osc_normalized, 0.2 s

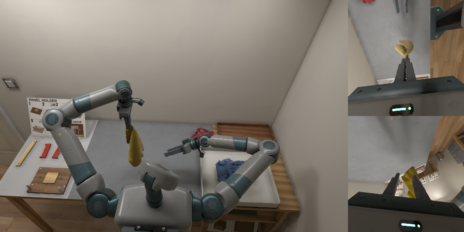R 486 -25 195, -1 85 -53, -83 29 48, 46. L 492 195 418, 0 4 -100, -100 -1 0, 3. Base. Camera -355 -85 1349, 71 2 -70, 5 -100 2

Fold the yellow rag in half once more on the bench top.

[0.016, 0.029, -0.051, 0.122, -0.153, 0.079, 0.29, 0.014, -0.020, 0.043, -0.016, 0.004, -0.001, 0.91, 0.000, 0.000, 0.000]
